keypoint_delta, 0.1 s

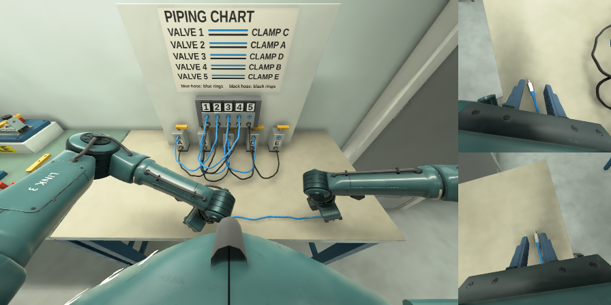R 349 521 229, 56 83 0, 0 0 -100, 24. L -127 521 225, -51 82 27, 47 0 88, 39. Base. Head 0 45. Camera 568, 0 71 71, 100 0 0

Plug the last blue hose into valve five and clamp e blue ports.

R502521499500500498500500498 L499521501495500495501500502 B500500500 E500499
